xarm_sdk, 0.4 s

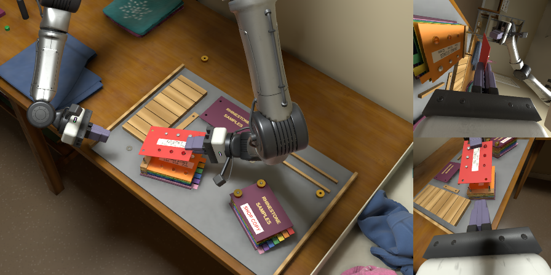R 304 26 949, -63 68 -37, 74 68 0, 0. L 141 201 953, 62 -75 -23, 15 -18 97, 1. Base. Camera 651 893 2185, -37 -45 -81, -78 63 0
right.set_servo_cartesian([303.7, 26.3, 949.2, -179.9, -68.1, 132.4])
right.set_gripper_position(0)
left.set_servo_cartesian([140.7, 200.9, 952.9, 103.4, -0.2, 39.9])
left.set_gripper_position(7)
base.move(0.0, 0.0, 0.0)

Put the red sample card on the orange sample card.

right.set_servo_cartesian([304.2, 26.2, 949.3, -179.8, -68.1, 132.3])
left.set_servo_cartesian([144.5, 208.1, 928.8, 102.1, -1.4, 39.8])
left.set_gripper_position(0)
base.move(0.0, 0.1, 0.0)
